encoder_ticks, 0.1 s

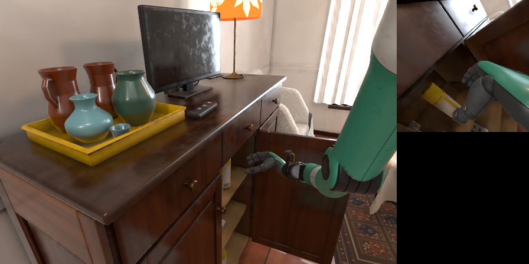R joints 73 15 47 94 -47 -36, 463 -488 749, 90 25 -35, 27 -96 0, 85, tips 22 5 153, 30 111 155, 5 111 155. Camera 179 407 1312, 49 -78 -39, -86 -51 -4
2876,2214,2583,3113,1515,1634,85,22,5,153,30,111,155,5,111,155

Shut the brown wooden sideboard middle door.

2897,2190,2668,3045,1509,1715,69,22,15,153,30,101,155,5,101,155
